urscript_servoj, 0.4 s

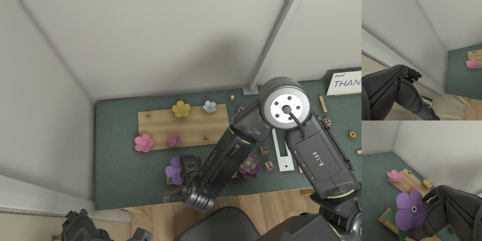R joints 120 -1 -120 123 76 -78 150, 387 26 130, 3 5 -100, 91 -42 1, 42, tips 13 2 104, 13 77 105, 5 37 58, -8 35 52, -18 33 47. L joints 27 137 14 137 117 -68 66, 328 269 388, 0 0 -100, -94 -34 0, 81, tips 13 10 103, 18 -89 104, 3 -90 105, -11 -90 102, -24 -88 86. Torso joints 705. Base. Camera 246 120 979, 32 -19 -93, -51 -86 0
servoj([2.1030, -0.0248, -2.0913, 2.1490, 1.3231, -1.3651, 2.6185]) # right
rq_move(122) # right
set_thumb([0.013, 0.002, 0.104]) # right
set_index([0.013, 0.077, 0.105]) # right
set_middle([0.005, 0.037, 0.058]) # right
set_ring([-0.008, 0.035, 0.052]) # right
set_little([-0.018, 0.033, 0.047]) # right
servoj([0.4645, 2.3833, 0.2442, 2.3837, 2.0441, -1.1925, 1.1555]) # left
rq_move(0) # left
set_thumb([0.013, 0.010, 0.103]) # left
set_index([0.018, -0.089, 0.104]) # left
set_middle([0.003, -0.090, 0.105]) # left
set_ring([-0.011, -0.090, 0.102]) # left
set_little([-0.024, -0.088, 0.086]) # left
set_torso([0.705])
set_base([0.000, 0.000, 0.0000])

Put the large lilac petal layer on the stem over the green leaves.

servoj([2.0859, -0.0236, -2.1065, 2.1521, 1.2945, -1.3531, 2.6284]) # right
rq_move(169) # right
set_thumb([0.013, 0.006, 0.104]) # right
set_index([0.013, 0.073, 0.105]) # right
set_base([0.000, 0.000, 0.0005])
